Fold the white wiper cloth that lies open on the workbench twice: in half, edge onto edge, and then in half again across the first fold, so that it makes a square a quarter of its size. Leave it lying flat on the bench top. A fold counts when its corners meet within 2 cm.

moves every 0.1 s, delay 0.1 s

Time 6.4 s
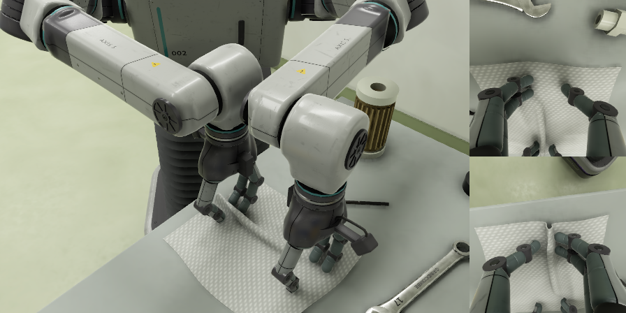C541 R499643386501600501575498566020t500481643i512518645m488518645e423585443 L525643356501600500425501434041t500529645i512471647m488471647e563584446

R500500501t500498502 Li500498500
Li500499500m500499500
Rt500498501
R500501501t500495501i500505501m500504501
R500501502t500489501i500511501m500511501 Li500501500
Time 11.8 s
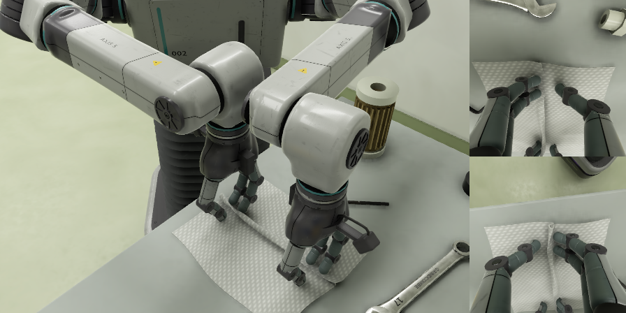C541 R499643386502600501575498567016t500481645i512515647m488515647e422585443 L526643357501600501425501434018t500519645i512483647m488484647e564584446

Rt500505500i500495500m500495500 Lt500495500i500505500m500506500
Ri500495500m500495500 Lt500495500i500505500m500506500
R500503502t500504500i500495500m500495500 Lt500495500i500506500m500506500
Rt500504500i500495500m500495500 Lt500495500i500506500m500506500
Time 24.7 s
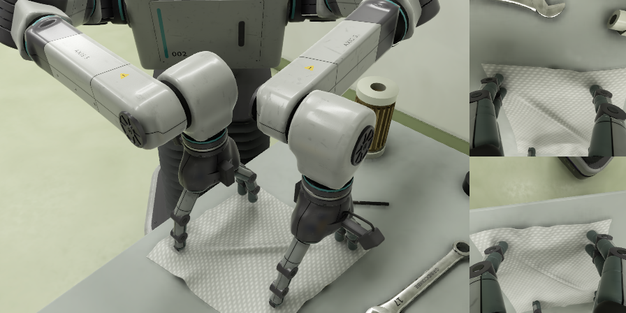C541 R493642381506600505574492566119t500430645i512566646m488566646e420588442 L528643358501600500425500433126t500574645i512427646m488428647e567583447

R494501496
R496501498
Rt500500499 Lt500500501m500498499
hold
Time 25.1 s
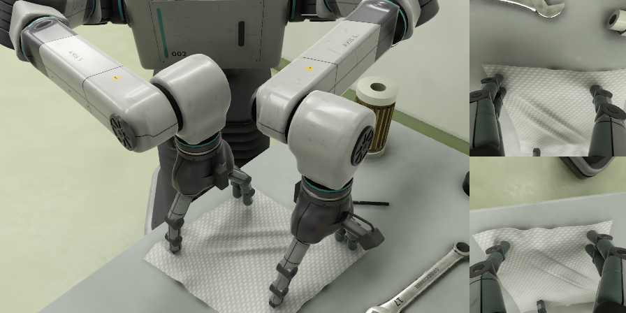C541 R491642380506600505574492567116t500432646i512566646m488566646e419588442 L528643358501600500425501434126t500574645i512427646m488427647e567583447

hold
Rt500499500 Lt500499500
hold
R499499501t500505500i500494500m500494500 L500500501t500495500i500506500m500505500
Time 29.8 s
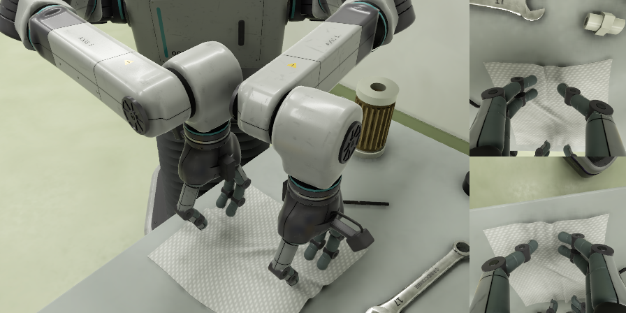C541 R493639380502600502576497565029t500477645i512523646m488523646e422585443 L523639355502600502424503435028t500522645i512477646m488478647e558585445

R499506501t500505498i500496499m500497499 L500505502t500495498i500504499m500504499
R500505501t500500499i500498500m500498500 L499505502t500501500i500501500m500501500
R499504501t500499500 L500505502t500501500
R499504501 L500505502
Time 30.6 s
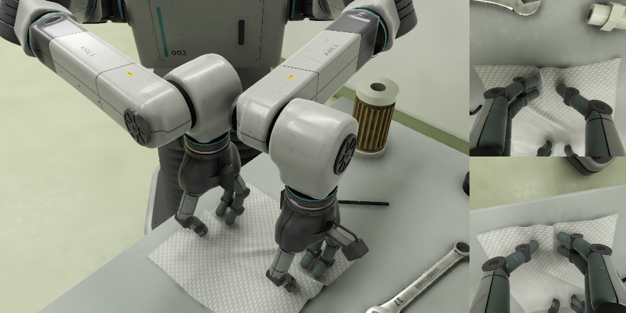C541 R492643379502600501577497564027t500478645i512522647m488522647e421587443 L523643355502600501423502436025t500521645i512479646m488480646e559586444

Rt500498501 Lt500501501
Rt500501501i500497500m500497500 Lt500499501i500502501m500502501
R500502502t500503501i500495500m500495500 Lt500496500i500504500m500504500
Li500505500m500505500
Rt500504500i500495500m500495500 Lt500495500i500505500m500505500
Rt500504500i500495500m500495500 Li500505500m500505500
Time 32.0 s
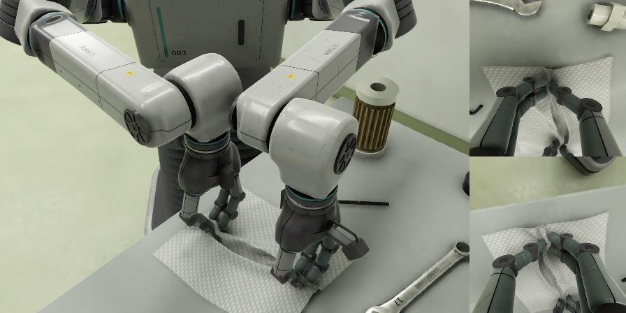C541 R492643379502600501577497564002t500489645i512508647m488508647e421587443 L523643355502600501423502436000t500510645i512493647m488493647e559587444

Rt500499500i500494500m500494500 Lt500495500i500505500m500505500
Ri500494499m500494499 L500504502t500499500i500501500m500501500
Rt500505498i500497498m500497498 Lt500494498i500505498m500505498
Rt500509497i500495497m500496497 L500504502t500491496i500508497m500508497
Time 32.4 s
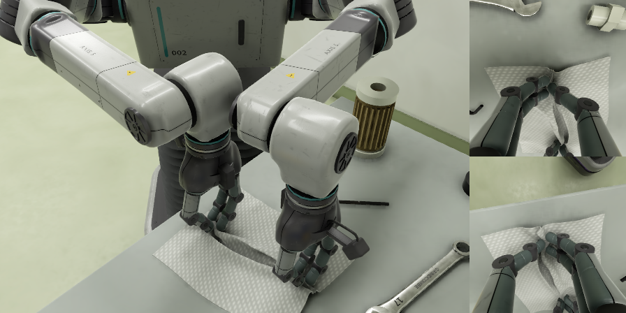C541 R493643380502600502577497564000t500488646i512504647m488503647e421587443 L523643355502600501423502436000t500509646i512495648m488495648e559587444

Rt500512496i500493497m500495497 L500503502t500489495i500509496m500509496
R500502501i500493497 Le492503498
R500501501 L500502502
R500500501 L500501502
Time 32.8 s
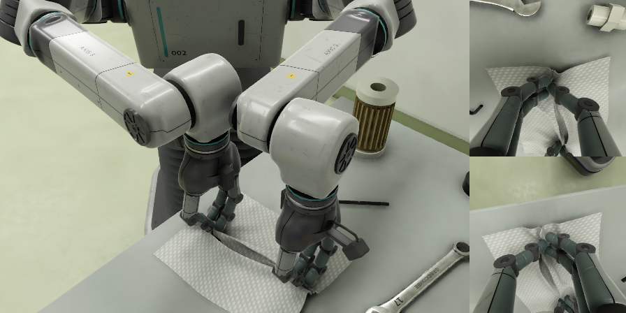C541 R492643379502600502577497564000t500491645i512504647m488502646e421587443 L523643355502600501423502436000t500508646i512496647m488495647e559586444

R499498501 L500499502
R500496502 L500497502
R500491502 L500492502
R500488502 L499488503
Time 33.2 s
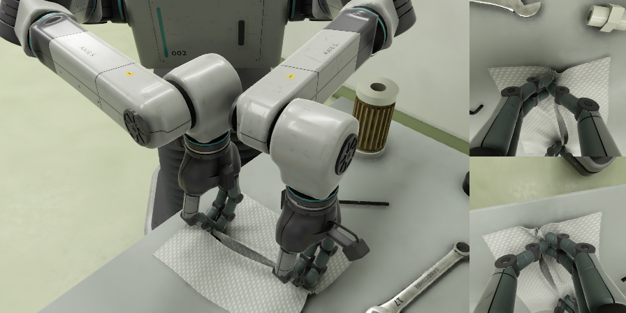C541 R492643379502600502577497564000t500492645i512504647m488502646e421587443 L523643354502600502423503436000t500508646i512496647m488495647e558586444

R499490502
L500496503
hold
hold
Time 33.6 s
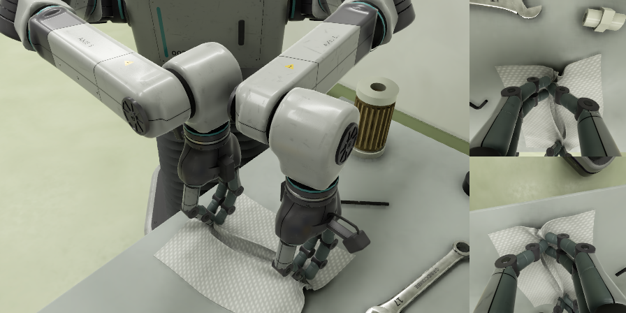C541 R492639380502600502577497564000t500492645i512504647m488502646e422585443 L523640355502600501423503436000t500508646i512497647m488495647e558585445

L500500502
hold
hold
hold
hold
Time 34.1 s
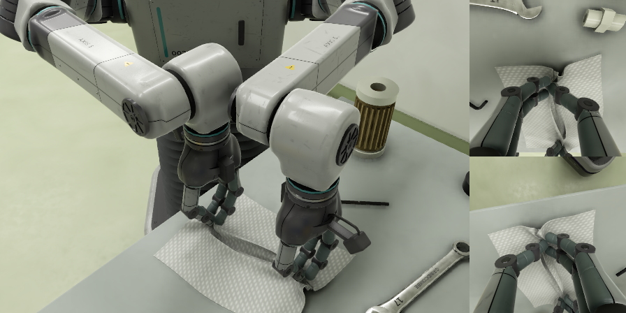C541 R492639379502600502577497564000t500492645i512504647m488502646e422585443 L523640355502600501423503436000t500508646i512497647m488495647e558585445

hold
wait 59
R500495502499499501500 L500495502499499501500
R500491503498498502500 L500490501498498502500
R500485503496497504500 L499484500496497504500
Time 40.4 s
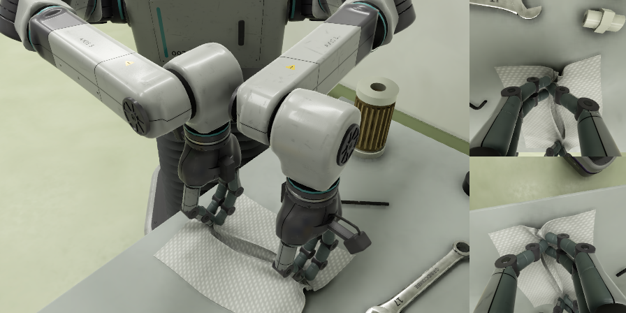C541 R492639379501600501577498564000t500492645i512504647m488502646e422585443 L523639354501600501424502436000t500508646i512497647m488495647e558585445

R499482502495497505500 L498482500495497505500
R499481501494497506500 L497481499494497506500
R498483500494497506500 L496482498494497507500
R498488500496498505500 L497488499
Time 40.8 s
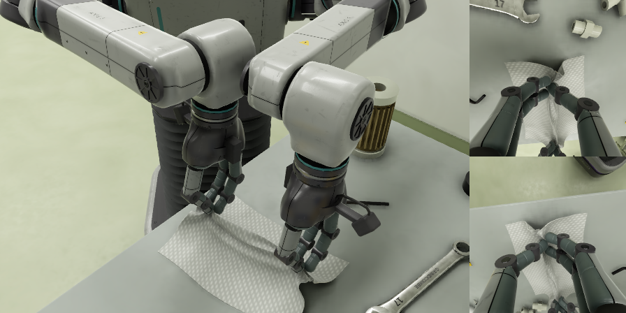C541 R492633379495600495574507567000t500492645i512504647m488502646e424581445 L522633353495600495426493433000t500508646i512497647m488495647e562581446

hold
L499499501
hold
hold
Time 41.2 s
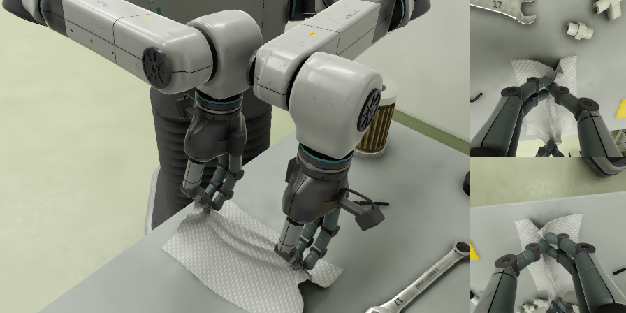C541 R492630379491599492572512568000t500492645i512504647m488502646e425579446 L521631352491599492428488432000t500508646i512497647m488495647e564581447

hold
hold
hold
hold
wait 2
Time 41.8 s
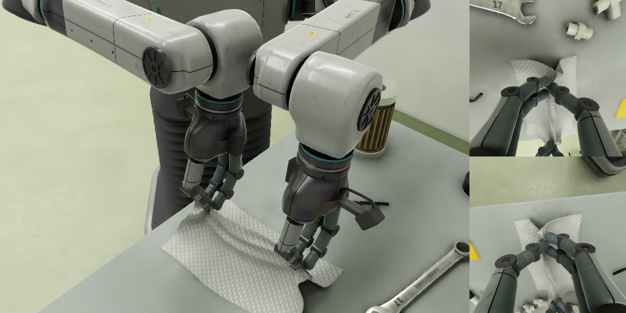C541 R492630379491599492572512568000t500492645i512504647m488502646e425579446 L521631352491599492428488432000t500508646i512497647m488495647e564581447

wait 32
R498492501497499502500 L498492501497499503500
R497485500495498505500 L496484499494498506500e504494503
R496476498492498507500 L495476496492498508500e504493504
R493474495492498508500 L492473493491498508500
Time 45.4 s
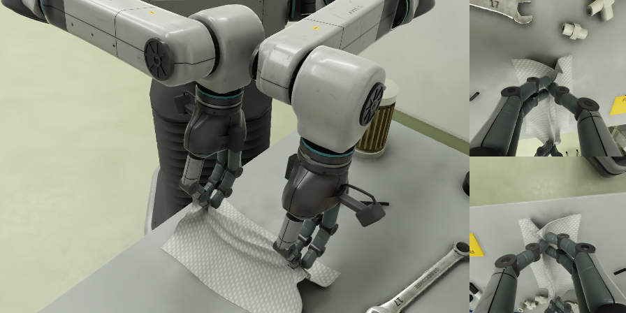C541 R491628378488599488571517568000t500492645i512504647m488502646e426577447 L521628352488598488429483432000t500508646i512497647m488495647e566579448

R490475492492498508500 L490476491492498508500
R489481491493499508500 L489480490493498507500
R491486493494500506500 L491486491494499506500
R493490495495500504500 L493491495496500504500
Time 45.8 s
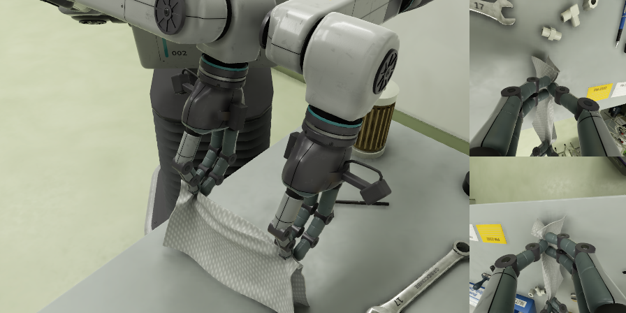C541 R488619375477595477567532567000t500492645i512504647m488502646e429572450 L517619347477595477434468432000t500508646i512497647m488495647e568576450

L496494499497500502500
R498497501
hold
hold
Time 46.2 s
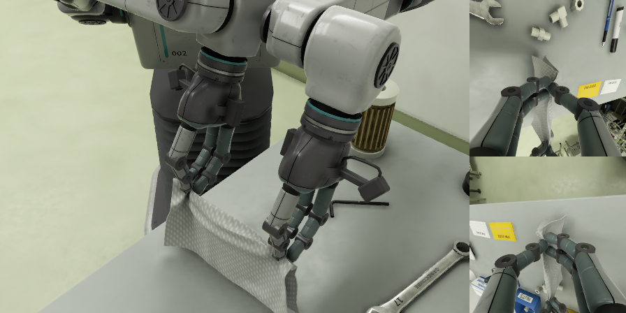C541 R486616373474593473565537566000t500492645i512504647m488502646e430570451 L515616345474593473435462434000t500508646i512497647m488495647e568576450

hold
hold
L499499502
hold
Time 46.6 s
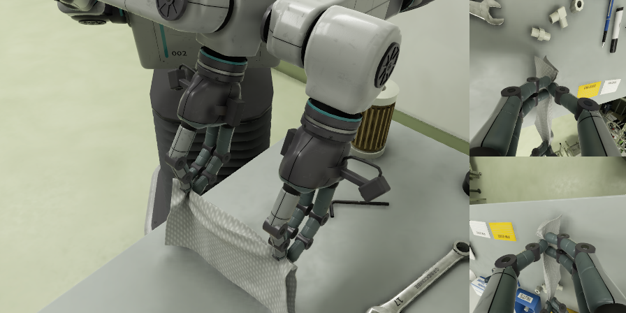C541 R486616373474593473565537566000t500492645i512504647m488502646e430570451 L515616345474593473435462434000t500508646i512497647m488495647e568576450

hold
hold
hold
hold
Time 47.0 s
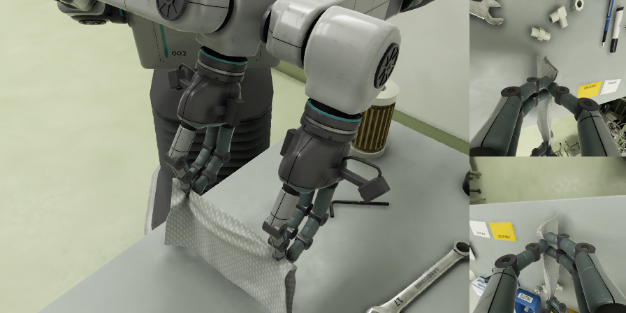C541 R486616373474593473565537566000t500492645i512504647m488502646e430570451 L515617345474593473435462434000t500508646i512497647m488495647e568576450

hold
hold
hold
hold
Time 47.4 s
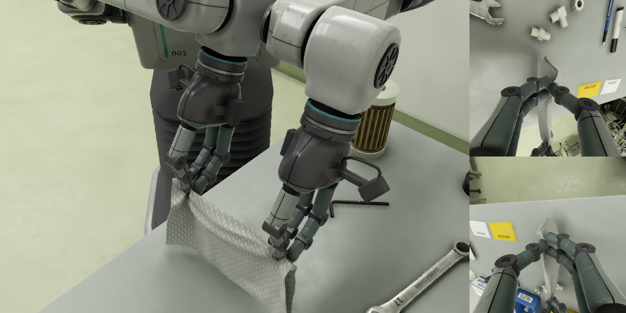C541 R486616373474593473565537566000t500492645i512504647m488502646e430570451 L515617345474593473435462434000t500508646i512497647m488495647e568576450

hold
hold
hold
hold
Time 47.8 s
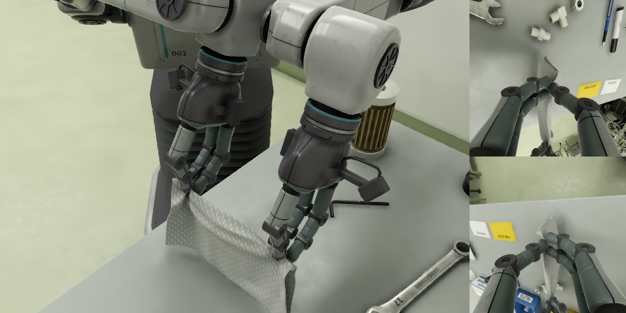C541 R486616373474593473565537566000t500492645i512504647m488502646e430570451 L515617345474593473435462434000t500508646i512497647m488495647e568576450

hold
hold
hold
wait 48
R502501505 L502500505e498499501
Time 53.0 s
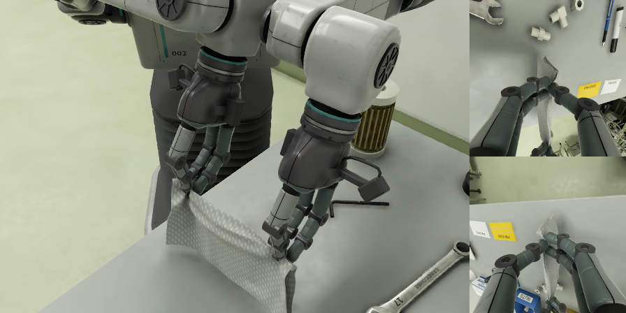C541 R486616373474593473565537566000t500492645i512504647m488502646e430570451 L515617345474593473435462434000t500508646i512497647m488495647e568576450

R507504509499500501500 L506503509499500501500e505492505
R512508515498500502500 L513507515e514487512
R517511520498500502500 L518511520498500502500e521484516
R520515523498500502500 L521515523498500502500e524484520
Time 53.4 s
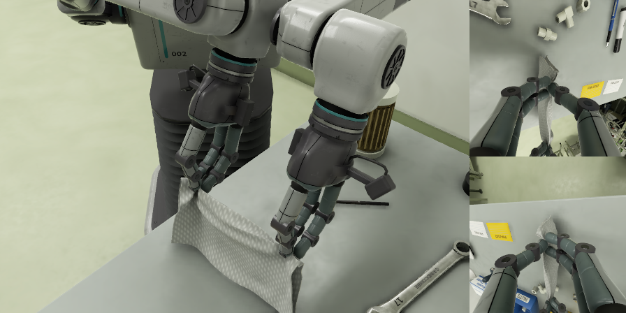C541 R490619377472592472565540565000t500492645i512504647m488502646e430570451 L518619349473592472436461434000t500508646i512497647m488495647e572572454

R522518524498500502500 L522518525497500503500e525486520
R522522524498500502500 L522521525498500503500e525490520
R521522524497500502500 L522522525498500503500e525494519
R520522523497500502500 L520522523498500502500e522498517
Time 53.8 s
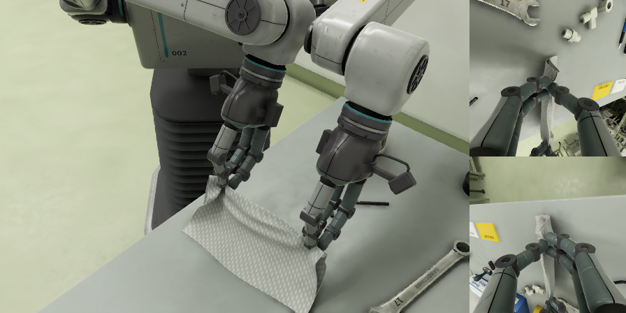C541 R498626385470590469563543564000t500492645i512504647m488502646e434569452 L526626357470590469437456436000t500508646i512497647m488495647e584564464

R520523524497500502500e519505502 L520524523497500502500e522500516
R517521520498500502500 L518521521498500502500e519502513
R515518518498500502500 L516518519498501502500e517502511
R511515515 L511514515
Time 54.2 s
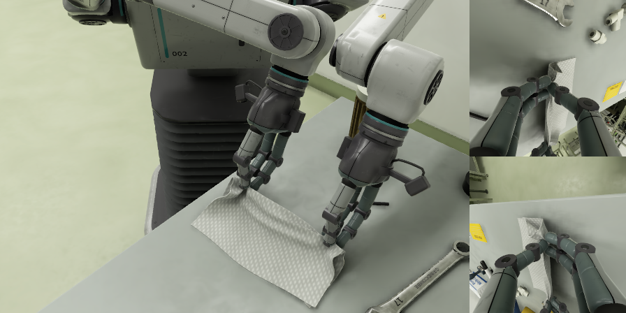C541 R507637395466588466562548562000t500492645i512504647m488502646e441570453 L536637367466587465439451437000t500508646i512497647m488495647e594563473

R507510510499500501500 L507509510499500500500
R502505505 L502505505
hold
R499498501 L499498501500500500500
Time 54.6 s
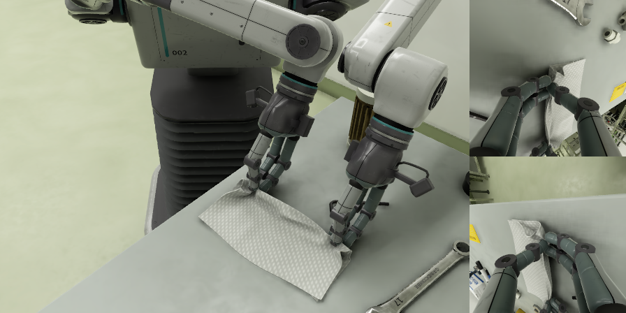C541 R510641398465587465561550562000t500492645i512504647m488502646e445571454 L539641370465587464439450438000t500508646i512497647m488495647e598563476

hold
hold
hold
L499498500
hold
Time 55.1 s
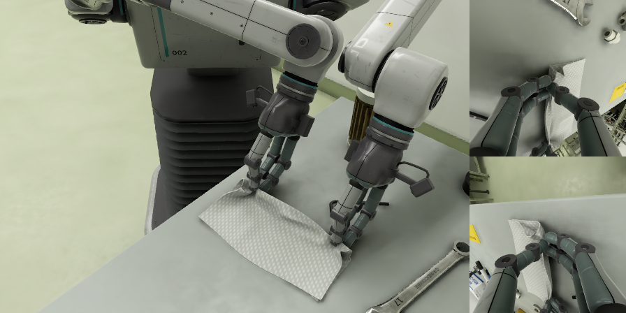C541 R510641398465587465561550562000t500492645i512504647m488502646e445571454 L539641370465587464439450438000t500508646i512497647m488495647e598563476

hold
L500498501
hold
hold
hold
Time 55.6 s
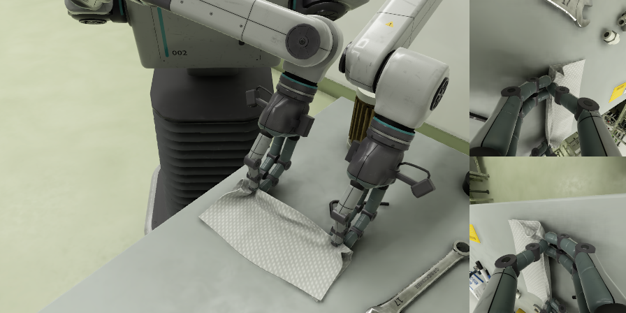C541 R510641398465587465561550562000t500492645i512504647m488502646e445571454 L539641370465587464439450438000t500508646i512497647m488495647e598563476

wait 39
R499498501
R499497501t500504497i500497498m500498498 L499497501t500493496i500503497m500505497
R500495502t500495499i500508499m500509500 L499495502t500504499i500492500m500494499
R500492503t500486500i500517500m500519500 L500492503t500515499i500482500m500483499
R499486504t500483501i500519500m500521501 L500491503t500517500i500480500m500481500
R497479504i500515501 L499490502i500485500
